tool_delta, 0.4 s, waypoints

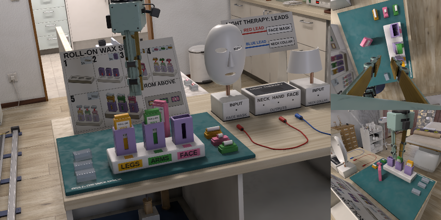R -116 386 1327, 0 100 0, -8 0 -100, 38. Camera 609, -3 33 94, 100 8 0

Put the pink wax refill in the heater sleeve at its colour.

R545402527500499546500
